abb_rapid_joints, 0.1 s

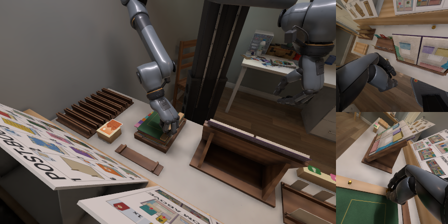R joints -39 43 -23 115 36 -25 -22, 268 -265 85, 0 1 -100, 81 59 1, 11, tips 17 32 123, 25 59 124, 6 61 125, -13 42 60. L joints -1 27 -52 134 3 -113 76, 306 86 271, -44 -8 -90, -83 -34 44, 10, tips 17 -33 124, 25 -60 124, 6 -61 125, -14 -61 121. Torso joints 931. Base. Camera 677 -337 513, -76 12 -64, 9 99 8
T_ROB_R: MoveAbsJ [-38.9,43.4,-23.2,115.2,35.6,-25.0,-21.5], vmax, fine, tool0;
T_ROB_R: g_MoveTo 11.1;
T_ROB_R: Set_thumb [17.3,32.2,123.3];
T_ROB_R: Set_index [24.6,58.8,124.1];
T_ROB_R: Set_middle [5.6,60.8,124.5];
T_ROB_R: Set_ring [-13.4,41.6,59.8];
T_ROB_L: MoveAbsJ [-1.4,26.5,-52.2,133.9,3.2,-113.2,75.9], vmax, fine, tool0;
T_ROB_L: g_MoveTo 10.3;
T_ROB_L: Set_thumb [16.6,-33.3,123.8];
T_ROB_L: Set_index [24.7,-59.8,124.4];
T_ROB_L: Set_middle [5.6,-60.6,124.8];
T_ROB_L: Set_ring [-13.8,-61.0,121.2];
Set_torso [931.4];
Set_base [0.0,0.0,0.0];

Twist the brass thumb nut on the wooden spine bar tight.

T_ROB_R: MoveAbsJ [-36.2,48.9,-26.2,114.8,40.9,-23.2,-24.8], vmax, fine, tool0;
T_ROB_R: g_MoveTo 11.3;
T_ROB_R: Set_thumb [17.3,31.2,123.3];
T_ROB_R: Set_index [24.6,58.8,125.1];
T_ROB_R: Set_middle [5.6,61.8,124.5];
T_ROB_R: Set_ring [-13.5,41.6,59.9];
T_ROB_L: MoveAbsJ [-1.2,26.3,-52.3,133.8,3.2,-113.4,76.0], vmax, fine, tool0;
T_ROB_L: g_MoveTo 10.6;
T_ROB_L: Set_thumb [16.3,-33.4,123.6];
T_ROB_L: Set_index [24.3,-60.0,124.4];
T_ROB_L: Set_middle [5.6,-59.8,124.1];
T_ROB_L: Set_ring [-13.4,-60.9,121.2];
Set_base [0.1,-0.1,0.0];
